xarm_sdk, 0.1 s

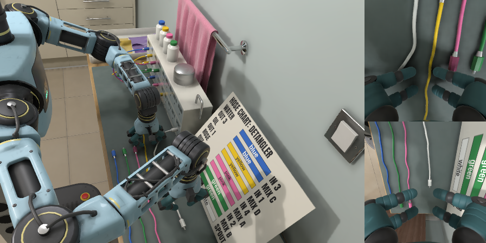R 417 -384 910, 0 0 -100, 100 0 0, 24, tips 19 -20 109, 19 20 109, -19 20 109, -19 -20 109. L 410 -58 793, 0 0 -100, -100 4 0, 26, tips 19 20 109, 19 -22 109, -19 -20 109, -19 20 109. Base. Camera 224 -723 1590, 31 65 -69, 93 -34 10
right.set_servo_cartesian([416.6, -383.7, 910.3, 179.9, 0.0, 89.9])
right.set_gripper_position(183)
right.move_thumb(18.6, -20.0, 109.0)
right.move_index(18.6, 20.3, 109.3)
right.move_middle(-18.6, 20.3, 108.9)
right.move_ring(-18.6, -20.3, 109.3)
left.set_servo_cartesian([410.5, -57.8, 792.8, 179.9, -0.2, -92.2])
left.set_gripper_position(196)
left.move_thumb(18.6, 19.6, 109.0)
left.move_index(18.6, -22.3, 108.6)
left.move_middle(-18.6, -19.9, 109.2)
left.move_ring(-18.6, 19.6, 109.3)
base.move(0.0, 0.0, 0.0)

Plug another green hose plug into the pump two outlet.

right.set_servo_cartesian([416.7, -383.8, 910.3, 179.9, 0.1, 89.9])
right.move_thumb(18.6, -20.4, 109.0)
right.move_index(18.6, 20.8, 108.8)
right.move_middle(-18.6, 20.6, 108.8)
right.move_ring(-18.6, -20.9, 108.6)
left.set_servo_cartesian([404.8, -62.3, 816.2, 179.9, -0.2, -92.2])
left.set_gripper_position(191)
left.move_thumb(18.6, 20.0, 109.0)
left.move_index(18.6, -21.3, 109.6)
left.move_middle(-18.6, -20.0, 108.9)
left.move_ring(-18.6, 19.6, 109.1)
base.move(0.1, 0.0, 0.0)
